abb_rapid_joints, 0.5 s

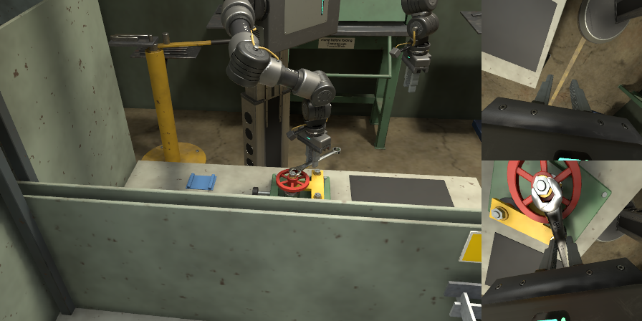R joints 84 35 -112 104 -66 -10 67, 475 -259 143, 0 0 -100, -100 -1 0, 19. L joints 116 10 -126 98 -56 21 -126, 536 119 329, 0 0 -100, -85 53 0, 33. Torso joints 905. Camera 1297 -1086 1019, -67 44 -60, 57 82 -4
T_ROB_R: MoveAbsJ [84.3,35.1,-112.4,103.6,-65.9,-10.4,66.8], vmax, fine, tool0;
T_ROB_R: g_MoveTo 19.1;
T_ROB_L: MoveAbsJ [116.1,10.2,-126.4,97.6,-55.7,21.5,-126.1], vmax, fine, tool0;
T_ROB_L: g_MoveTo 33.3;
Set_torso [905.1];

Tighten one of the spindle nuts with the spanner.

T_ROB_R: MoveAbsJ [84.5,36.0,-112.7,103.1,-65.6,-10.1,63.6], vmax, fine, tool0;
T_ROB_R: g_MoveTo 0.1;
T_ROB_L: MoveAbsJ [116.0,10.2,-126.4,97.4,-55.7,21.6,-126.3], vmax, fine, tool0;
